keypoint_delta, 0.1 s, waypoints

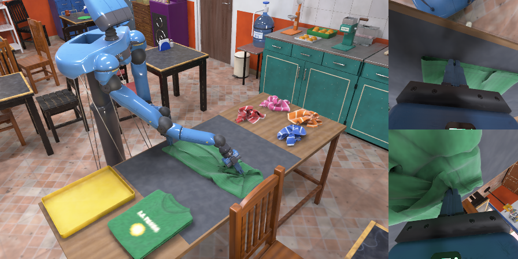R 225 1138 1255, 54 81 -22, 80 -42 43, 2. L -199 1156 1569, 10 99 -10, 70 0 71, 3. Base. Camera 1981, -2 56 83, 100 3 0

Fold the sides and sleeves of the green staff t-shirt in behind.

R500500499489506495513493509 L500500500510500509490500489 B500500500
